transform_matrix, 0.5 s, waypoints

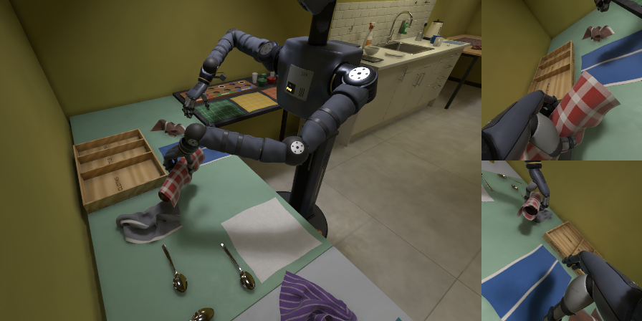R 409 -343 212, 1 0 -100, 98 22 1, 96, tips 15 -12 123, 21 106 124, 4 107 125, -13 107 122, -28 105 102. L 632 -61 147, 0 0 -100, -42 91 0, 44, tips 19 -13 124, 21 -74 126, 4 -72 125, -13 -72 122, -28 -68 109. Base. Camera 860 634 732, -47 -64 -61, -82 58 2
right matrix: -0.217 0.976 0.009 0.409 0.976 0.217 0.001 -0.343 -0.001 0.009 -1.000 0.212; gripper: 0.096; thumb: 0.015 -0.012 0.123; index: 0.021 0.106 0.124; middle: 0.004 0.107 0.125; ring: -0.013 0.107 0.122; little: -0.028 0.105 0.102
left matrix: -0.910 -0.416 -0.003 0.632 -0.416 0.910 -0.001 -0.061 0.003 0.000 -1.000 0.147; gripper: 0.044; thumb: 0.019 -0.013 0.124; index: 0.021 -0.074 0.126; middle: 0.004 -0.072 0.125; ring: -0.013 -0.072 0.122; little: -0.028 -0.068 0.109
base: 0.000 0.000 0.000

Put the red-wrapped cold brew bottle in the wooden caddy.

right matrix: -0.217 0.976 0.009 0.409 0.976 0.217 0.001 -0.343 -0.001 0.010 -1.000 0.212; thumb: 0.016 -0.012 0.123; middle: 0.004 0.106 0.125; ring: -0.012 0.107 0.121
left matrix: -0.921 -0.389 -0.004 0.631 -0.389 0.921 -0.001 -0.062 0.004 0.001 -1.000 0.147; gripper: 0.029; thumb: 0.018 -0.052 0.113; index: 0.020 -0.053 0.120; middle: 0.005 -0.061 0.122; ring: -0.012 -0.067 0.121; little: -0.028 -0.067 0.110
